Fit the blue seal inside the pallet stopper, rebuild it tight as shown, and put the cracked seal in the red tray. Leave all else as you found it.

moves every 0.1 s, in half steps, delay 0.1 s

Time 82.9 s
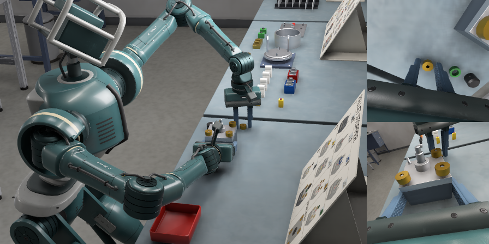C527 R514726655522529593597502477084e465693541 L533730686501600500400501498030e489645739

L500494500
L500486500
L500474500
L500466500500506500500
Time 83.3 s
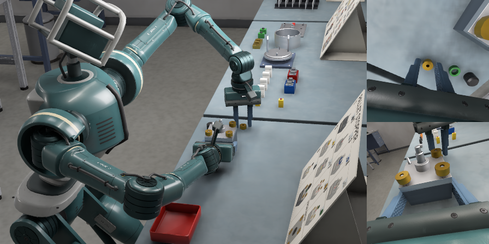C527 R514726655522529593597502477084e465693541 L533727686501600500400501498030e488644740

L502462501500534500500
L504462502500564500500
L500466500500584500500
L497470501500596500500
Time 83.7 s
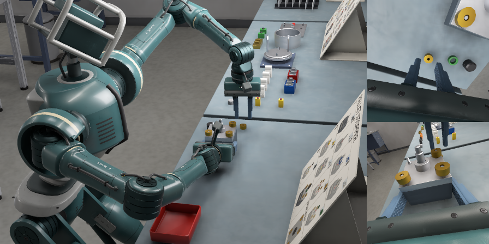C527 R514726655522529593597502477084e465693541 L534719686501600500405501531030e487644742

L499472502500598500500
L500472500502598501500
L501472498502600501500e504512506
L499472497500600500500
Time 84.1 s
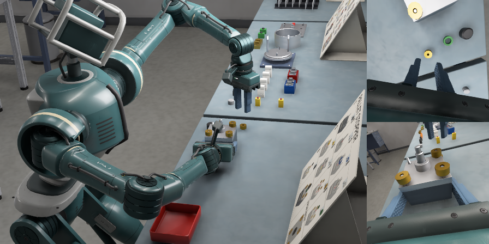C527 R514726655522529593597502477084e465693541 L533713687501600499452501588030e487646744

L496480494500600500500
L495488488500598500500
L493494483500598500500
L491498482500600500500
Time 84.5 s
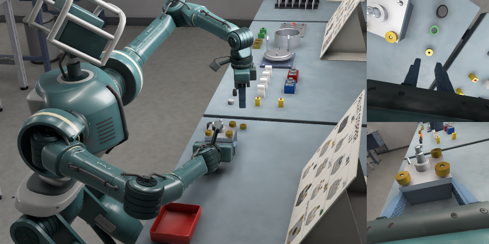C527 R514726655522529593597502477084e465693541 L533709686500600499525501597030e487647744

L489500481500600500500e511514496
L489500481500600500500
L491500482500598500500
L490500479500598500500
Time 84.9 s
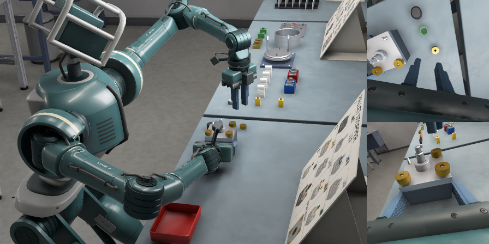C527 R514726655522529593597502477084e465693541 L532709682499600499585501552030e489649743

L490500479500598500500
L490498479500598500500e512512495
L490498479500600500500
L490502479500600500500e507498490
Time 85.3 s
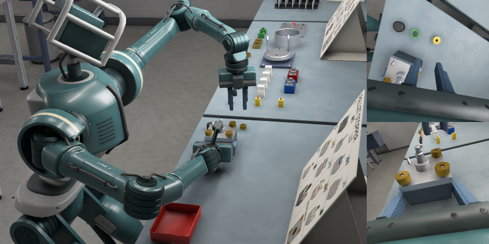C527 R514726655522529593597502477084e465693541 L530708677499600500598501479030e492651741

L490500479500598500500
L492498480500598500500
L491500482500600500500
L489502481500600500500
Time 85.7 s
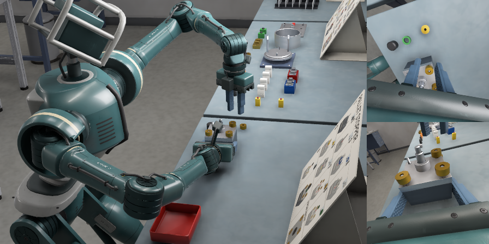C527 R514726655522529593597502477084e465693541 L528708672499600501556501417030e494651739

L489502481500598500500e502488487
L492500480500598500500
L492502480500598500500
L492510485500588500500
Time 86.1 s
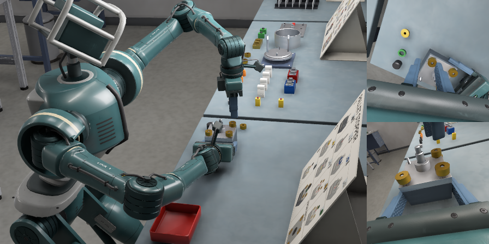C527 R514726655522529593597502477084e465693541 L526709667500600502485502401030e495650736

L494518490498556499500
L496522496499522502500
L498524499e499496497
L500522500500500500500
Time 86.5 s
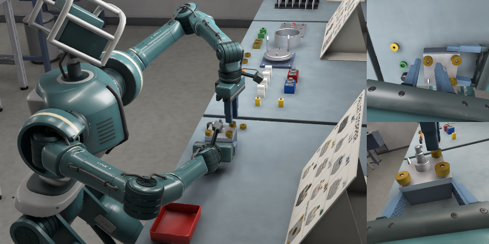C527 R514726655522529593597502477084e465693541 L524713665500600501451501413030e496651735

L500516500
L500514500
hold
L500502500
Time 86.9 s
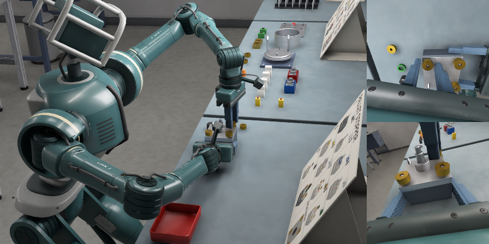C527 R514726655522529593597502477084e465693541 L524716665500600501451501413030e496651735

hold
hold
L500500500500500500470
hold
